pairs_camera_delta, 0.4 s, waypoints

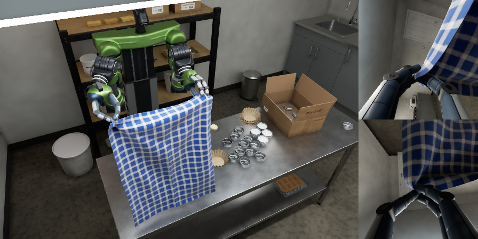R -232 -4 919, 50 80 -33, 84 -34 43, 0, tips 0 -8 144, 12 3 146, -12 4 147. L 96 -101 1040, 45 59 -67, -14 78 60, 0, tips 0 6 146, 12 -3 147, -12 -4 147. Camera 1241, 0 -78 -63

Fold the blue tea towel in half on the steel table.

R: position x=+0 y=+0 z=+0 thumb thumb_x=+0 thumb_y=+12 thumb_z=-5 index index_x=+0 index_y=-10 index_z=-5 middle middle_x=+0 middle_y=-12 middle_z=-6 | L: position x=-1 y=+1 z=+0 thumb thumb_x=+0 thumb_y=-19 thumb_z=-10 index index_x=+0 index_y=+15 index_z=-8 middle middle_x=+0 middle_y=+16 middle_z=-8
